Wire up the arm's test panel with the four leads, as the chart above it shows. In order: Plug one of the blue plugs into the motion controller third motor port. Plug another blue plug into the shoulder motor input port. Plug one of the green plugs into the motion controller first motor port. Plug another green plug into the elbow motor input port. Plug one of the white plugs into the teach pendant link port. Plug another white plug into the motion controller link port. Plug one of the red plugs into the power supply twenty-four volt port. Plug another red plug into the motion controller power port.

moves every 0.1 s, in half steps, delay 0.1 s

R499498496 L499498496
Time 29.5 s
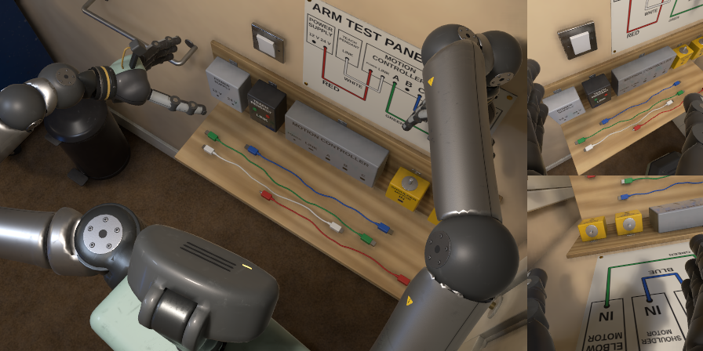C566 R572722370500600500423500564126t500425645i523574647m500574647r477574647e551655295 L450722405578549539542506409126t500576645i523426647m500426647r477426647e342719332

B497503499
B490510497
B481519495
B473528492
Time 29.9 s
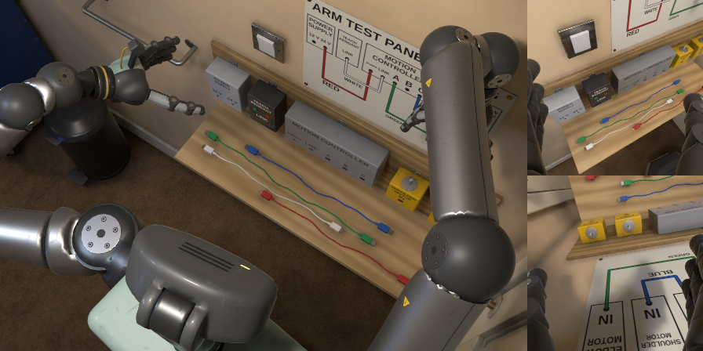C566 R570723369499600500424500565126t500425645i523574647m500574647r477574647e549655294 L449722405578550539541506409126t500576645i523426647m500426647r477426647e339719332

R485494494 B466536490
B460542488
B457544488
L500500500 B458543488
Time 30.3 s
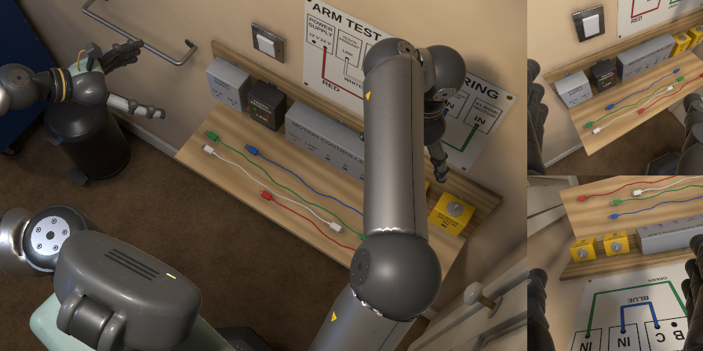C566 R549722363500600500426500567126t500425645i523574647m500574647r477574647e529655290 L428721404579549536539506408126t500576645i523426647m500426647r477426647e320719333

B459542488
B464538489
B470531491
B477523494
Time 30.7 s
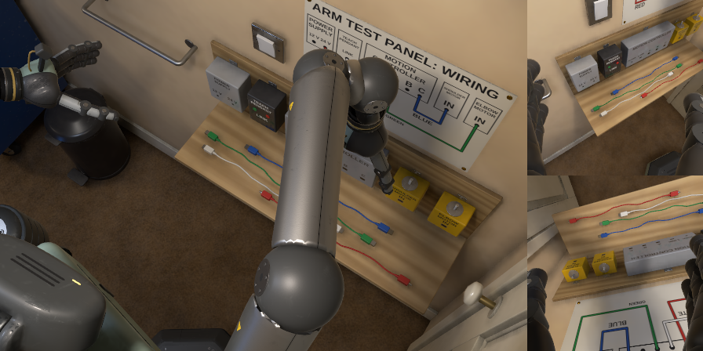C566 R527722359500600500428500569126t500425645i523574647m500574647r477574647e504656286 L408722404581549533535506407126t500576645i523426647m500426647r477426647e297719338

B485515496
hold
hold
hold
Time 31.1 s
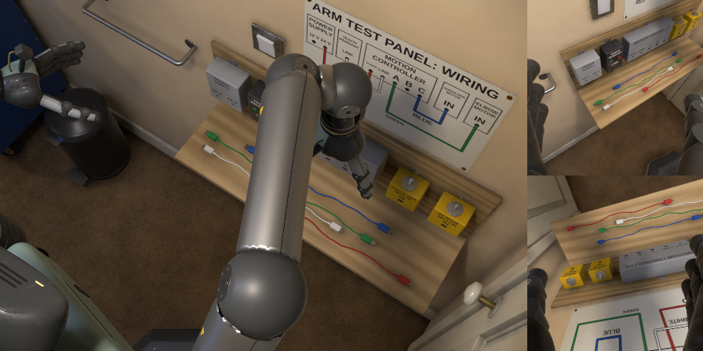C566 R520722358500600500429500570126t500425645i523574647m500574647r477574647e495656285 L402722403581549533534506406126t500576645i523426647m500426647r477426647e288718340

hold
hold
hold
hold
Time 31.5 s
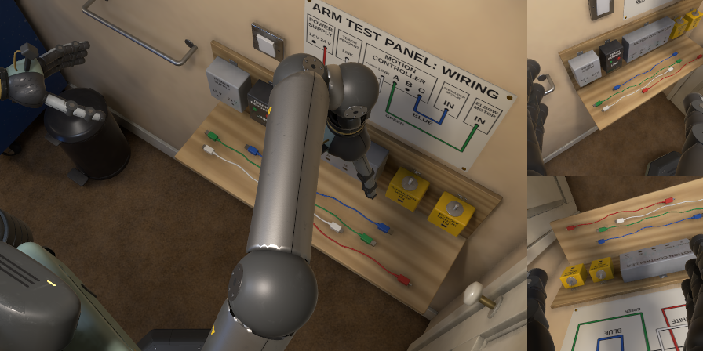C566 R521722358500600500429500570126t500425645i523574647m500574647r477574647e495655285 L403722404581549533534506406126t500576645i523426647m500426647r477426647e289719339

hold
hold
R503500495 L504498497
R499498496 Li500495498r500495498
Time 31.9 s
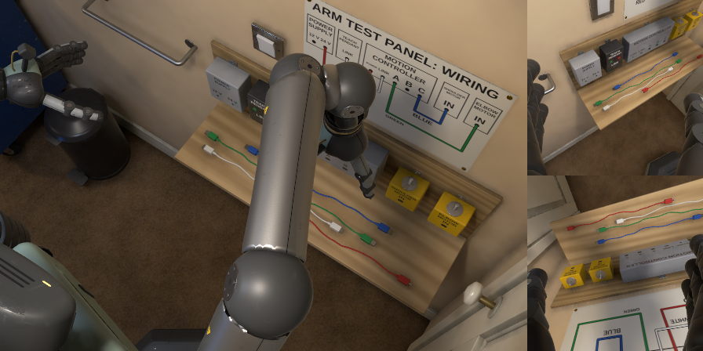C566 R521722358500600500429500570126t500425645i523574647m500574647r477574647e494655285 L403722404581549533534506406126t500576645i523426647m500426647r477426647e289719339

Li500485492r500485492
Li500483491r500483491
Li500477486r500477486
Li500483489r500483489
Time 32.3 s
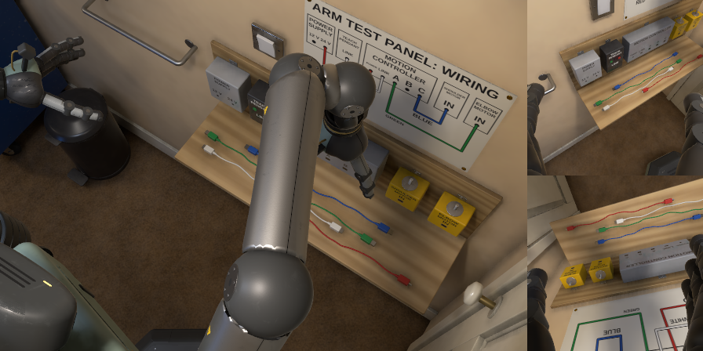C566 R521722358500600500429500570126t500425645i523574647m500574647r477574647e494655285 L403722404581549533534506406126t500576645i523412640m500426647r477412640e289719339

L501498496i500489491r500489491
hold
hold
hold
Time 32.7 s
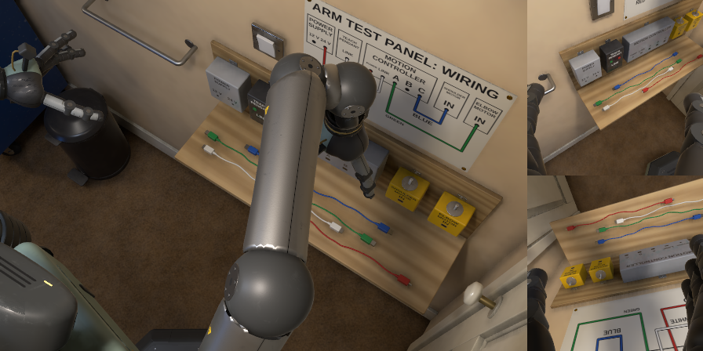C566 R521722358500600500429500570126t500425645i523574647m500574647r477574647e494655285 L403722404581549533534506406126t500576645i523399630m500426647r477399630e289719339

Ri500506498r500506498
Ri500516492r500516492 Li500499500r500499500
Ri500517491r500517491
Ri500523485r500523485
Ri500517488r500517488
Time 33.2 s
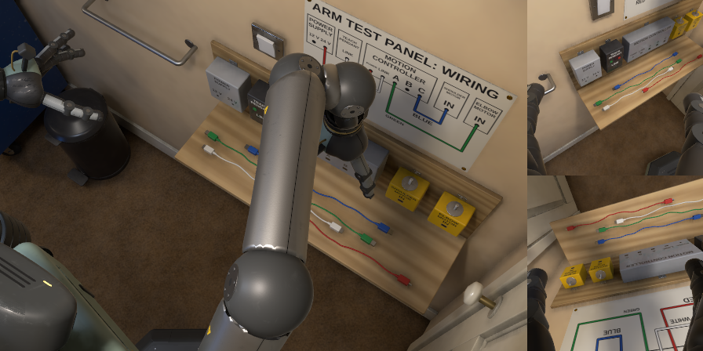C566 R521722358500600500429500570126t500425645i523585641m500574647r477585641e494655285 L403722404581549533534506406126t500576645i523397628m500426647r477397628e289719339

hold
hold
hold
R496506503502500502500t500502500m500498500 L507502503490496498500t500498500m500502500
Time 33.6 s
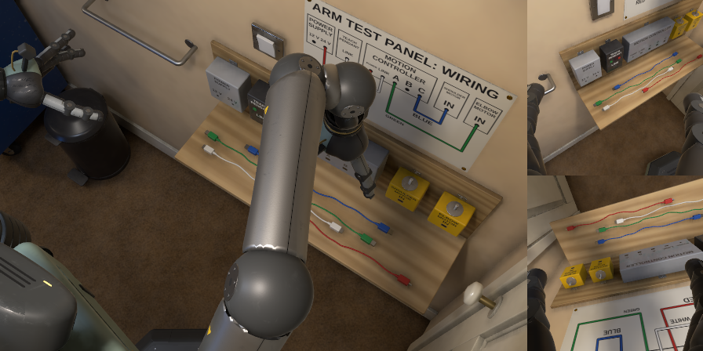C566 R521722358500600500429500570126t500424645i523602630m500574647r477602630e494655285 L403722404581549533534506406126t500576645i523397629m500426647r477397629e289719339

R494516513505500503500t500506500m500495500 L516506512477490493500t500495500m500506500
R492532527509502507500t500509500m500492500e524514500 L532514526456480490500t500491500m500509500
R486544542513502508500t500511500m500490500 L544522538437472485500t500490500m500510500
R482556555518502512500t500510500m500489500 L555530544426462479500t500490500m500510500
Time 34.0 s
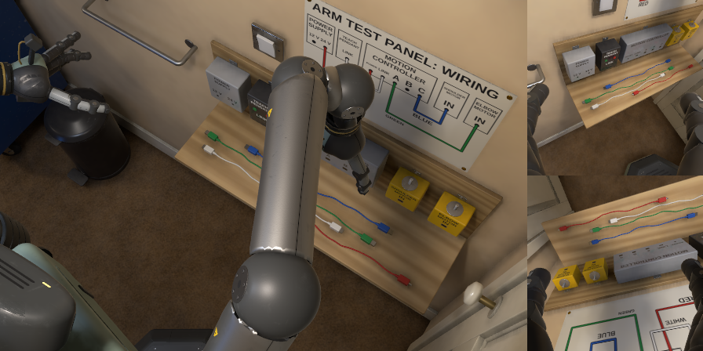C566 R519726362497600504429496571121t500429645i523602630m500569647r477602630e498657285 L406723407581551530542486410121t500571645i523397629m500432647r477397629e291716346

R479564562520504513500t500509500m500489500 L562534547420450476500t500491500m500511500
R479568562520508515500t500507499m500489499 L563538543421442473500t500493500m500511500
R477568560523508517500t500506499m500489499 L560540536425438469500t500494500m500511500
R474564556525508517500t500506500m500489500 L557542530429436468500t500494499m500511500
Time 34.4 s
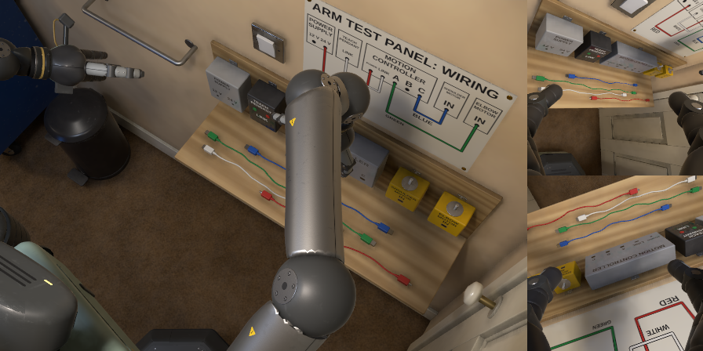C566 R515740376488598517433480571098t500440646i523602630m500556647r477602630e509668287 L420732418581553526559434453098t500560646i523397629m500444647r477397629e298714363

R473564552527510518500t500507500m500489500 L556542524428436466500t500493499m500511500
R473566549529514520500t500508500m500489500 L556544522428434462500t500492499m500511500
R472568545530516522500t500509500m500488500 L554546520429434460500t500492500m500512500
R471564539532518524500t500509500m500488500 L549546515431436458500t500491500m500512500
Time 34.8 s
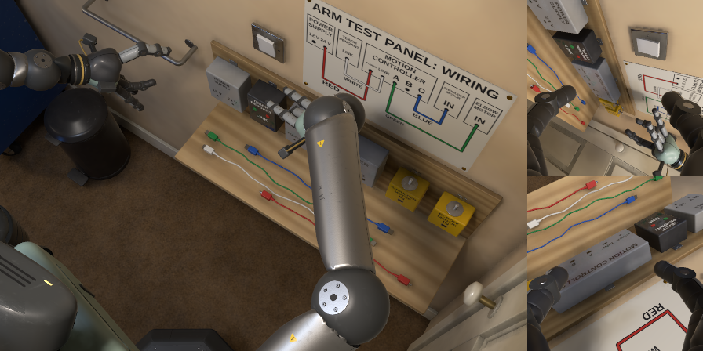C566 R509755389477591536443458571078t500447645i523602630m500543646r477602630e521684286 L432742425579549537542413525079t500553645i523397629m500457647r477397629e305715374

R468564531534520525500t500509500m500488500 L544548510431436456500t500491500m500512500
R467560523536526527500t500509500m500495500 L541548506434438451500t500491500m500505500
R468558519537530529500t500509500m500495500e542604457 L541546502436438449500t500491500m500505500
R471554512535536529500t500509500m500497500 L536548499436436447500t500491500m500504500
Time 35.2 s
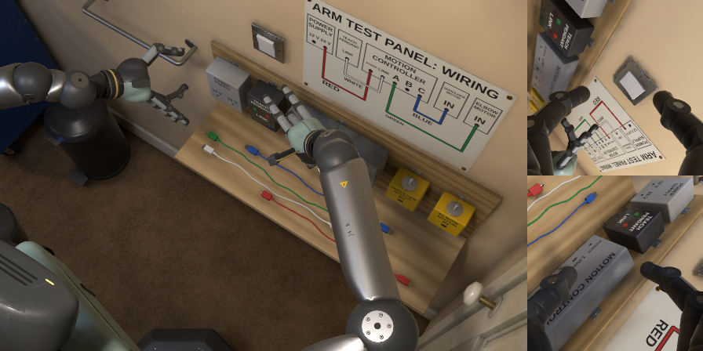C566 R502769398470574560464433565057t500456645i523602630m500530647r477602630e533704279 L443753429575545548490435576057t500544645i523397629m500469647r477397629e313717383

R475550506533540530500t500510500 L532546497437438447500t500489500
R477550497531544532500m500499500 L527548492439438444500t500492500m500501500
R482544490529550534500t500507498i500499501m500488497r500499501e503602465 L524546486443438440500t500493499i500501501m500512497r500501501
R489538479525556535500t500501499i500500499m500499500r500500499 L521546481444438437500t500499500i500501500m500500499r500501500e558530536
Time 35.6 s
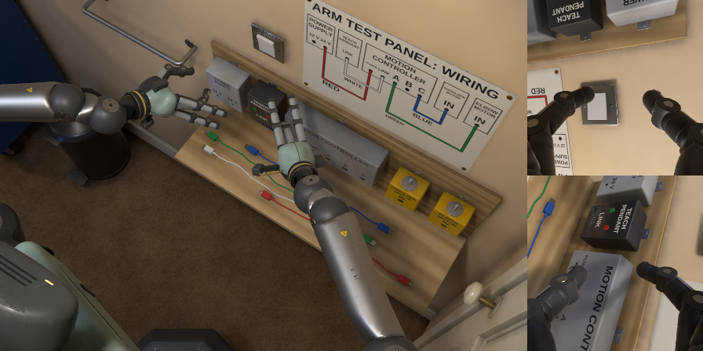C566 R497780401477551583500415552044t500466645i523602630m500528646r477602630e538727270 L450764430567542561435492576044t500534645i523397629m500473647r477397629e323722392

R494536471521558535500t500503500 L519546479446438437500t500497500m500499500
R502536459518560540500t500506499i500500499m500496499r500500499 L517544477448436435500t500497500i500499499r500499499
R511536452514560540500t500503501i500504496m500503501r500504496 L514550474450436435500i500496496r500496496
R521534450510560541500i500504496r500504496e475570483 L514546474454436434500i500496496r500496496
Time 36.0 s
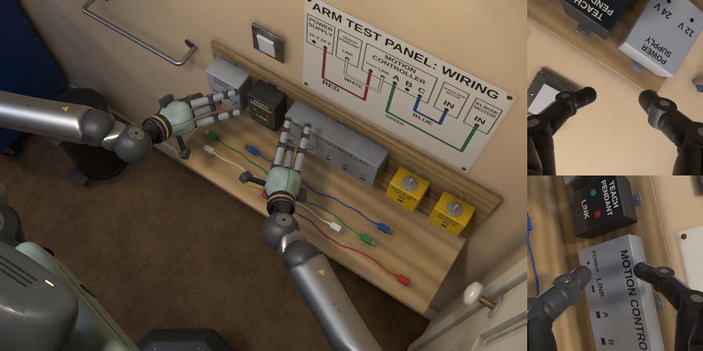C566 R497788396505534594543415529037t500469645i523599633m500525646r477599633e536747263 L454775426554541573420553530039t500531645i523401632m500474646r477401632e336730399

R529536447506560544500i500504496r500504496e473560492 L514548472454434432500i500496496r500496496
R539536452506560542500i500504496r500504496e473552496 L514544474458434435500
R548540453504562542500i500504496r500504496e472548502 L514546472460432435500
R554540456502562542500i500504496r500504496e472544502 L514548474462430435500
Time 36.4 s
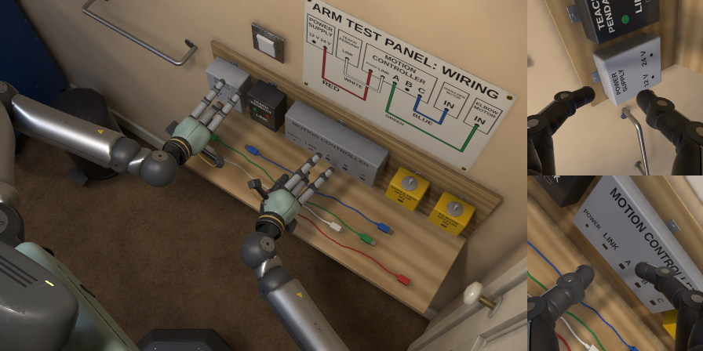C566 R504796385535536587575434497038t500471645i523598633m500527647r477598633e530761260 L457786421537545581458586472038t500529645i523400632m500473647r477400632e352741402

R560538457502562540500 L517548477464430435500
R564538456504562538500 L519550479468430434500
R570536455503564536500 L522552483470428434500
R576534456503564536500i500504496r500504496 L527554488470424434500
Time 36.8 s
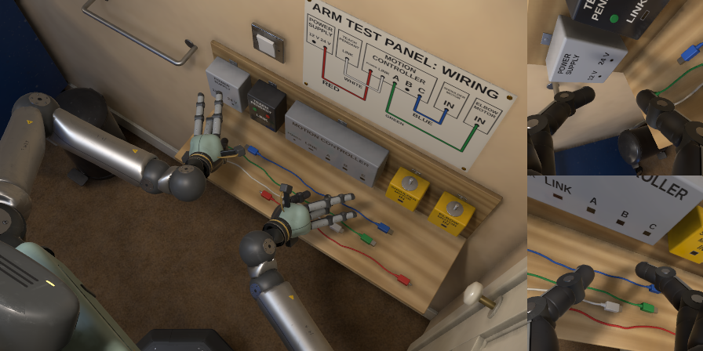C566 R518805375557549565582460459038t500471645i523598633m500527647r477598633e524771259 L460797416518554582526578443038t500529645i523400631m500473647r477400631e369752401

R583532457505564536500 L529552492472422435500
R587530463507566533500 L532550495476420437500
R587528471509566531500 L533548501481420442500
R583530484510564525500i500506494r500506494 L533550507487422451500
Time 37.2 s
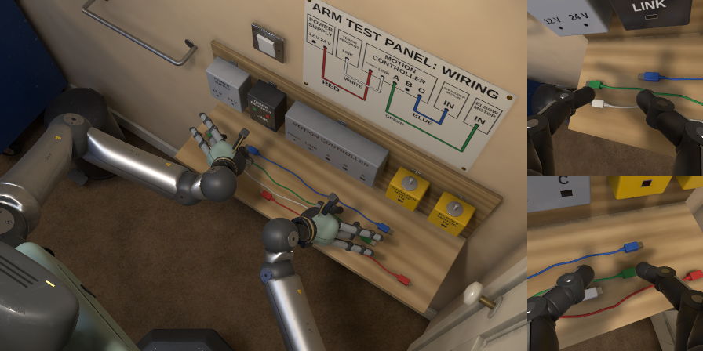C566 R537814365566565536560483422038t500471645i523598633m500527647r477598633e515780259 L467810415501567574586537466038t500529645i523400631m500473647r477400631e383764395

R576538495509562519500 L537554515492426459500
R563548513507556509500r500504496 L536558523498438472500
R546556524504548501500i500504496r500504496 L531562530502448486500
R530552528503536495500e452480588 L525558531505462493500
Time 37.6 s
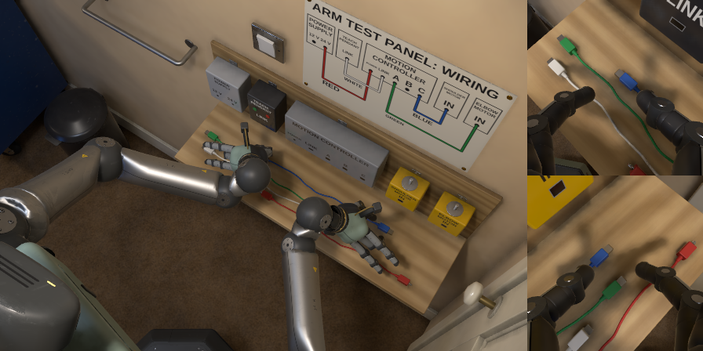C566 R554824363566575510519496402038t500471645i523599632m500527647r477599632e507782272 L474823418484574565598506517038t500529645i523400631m500473647r477400631e400773384

R520544527501526494500r500504496e455476577 L518548526506474499500
R513528518501516496500 L509530517504486501500
R505512509502506498500 L503514508502494500500
R500504502i500504496 L500504502
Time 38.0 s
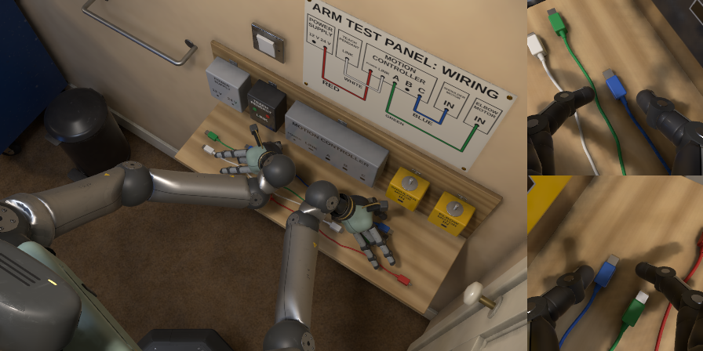C566 R559834368568573495497496400038t500471645i523598633m500527647r477598633e498778287 L478834424470573561592504540038t500529645i523400631m500473647r477400631e413777372

R498498500500500500500r500504496
hold
hold
Ri500504496
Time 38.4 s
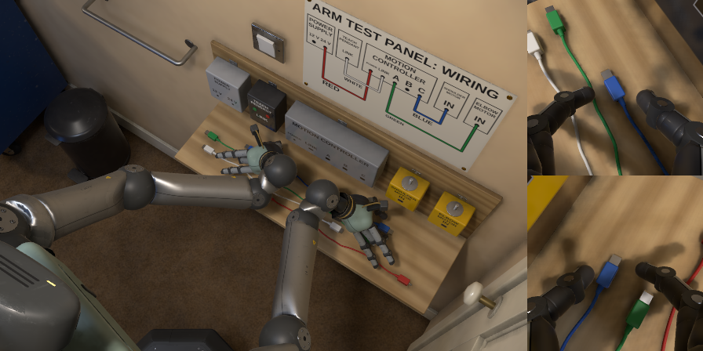C566 R559835369568573495496496400038t500471645i523598633m500527647r477598633e497777289 L478835424470573561591503541038t500529645i523400631m500473647r477400631e414778371

Rr500506494
R500494498
R497494496 L495494497
Ri500504496r500504496
Ri500506494
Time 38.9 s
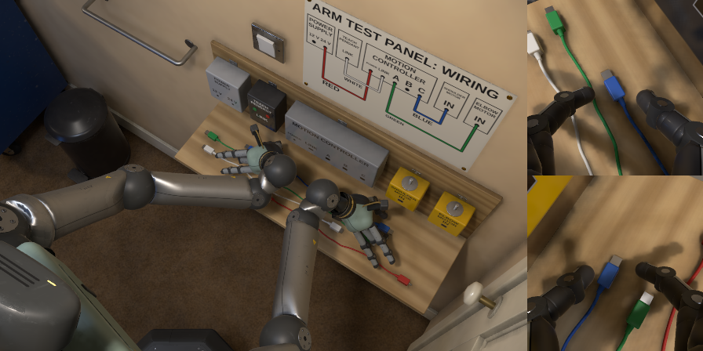C566 R559835369568573495496497400038t500471645i523598633m500527647r477599632e497777289 L478835424470573562591503540038t500529645i523400631m500473647r477400631e414778372

hold
L500498498
R500500502i500504496 L500502502
R502506512r500504496 L499512510500498502500
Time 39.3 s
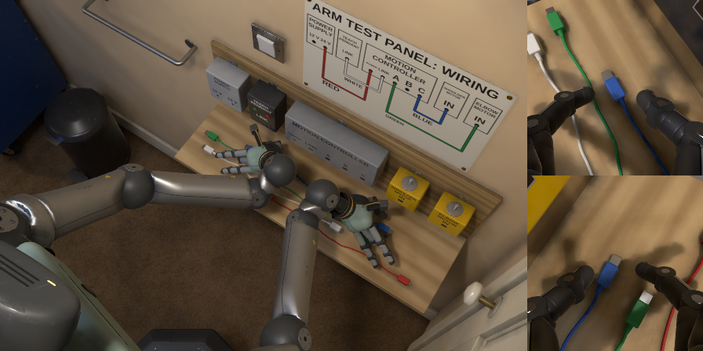C566 R559835369568573495496496400038t500471645i523599632m500527647r477598633e497778289 L478835424470573562591503540038t500529645i523400631m500473647r477400631e414777372

R501516518498500498500 L500522516498498502500
R499524518 L500530516498500502500
R498526510498500500500 L499530510
R496520503i500504496r500504496 L498522502
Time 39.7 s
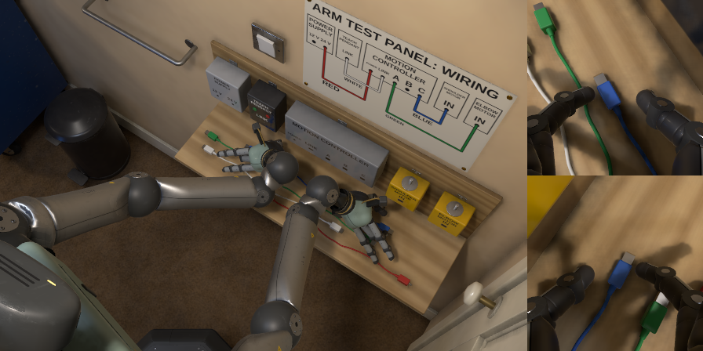C566 R560839373568573494496495400038t500471645i523598633m500527647r477598633e493774295 L478841428468573560591506541038t500529645i523400631m500473647r477400631e417779367

R498512498 L500514498
R499506496 L498508498e516500484
R497502496 L497504496e516498485
Ri500504496r500504496
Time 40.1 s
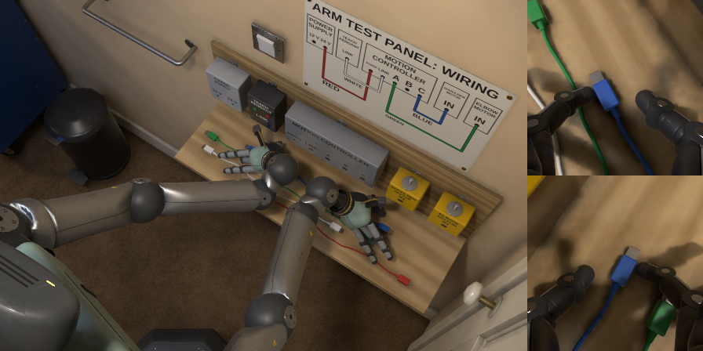C566 R559842373568573493496495400038t500471645i523598633m500527647r477598633e490772299 L478843428469573561591505541038t500529645i523400631m500473647r477400631e419779364

hold
hold
R499498494t500504500m500496500r500505496 L495498495t500498500i500497498m500503500r500497498
R499496492t500506500m500495500 L493496495t500496500m500505500
R499496490i500505496m500494500 L491496495
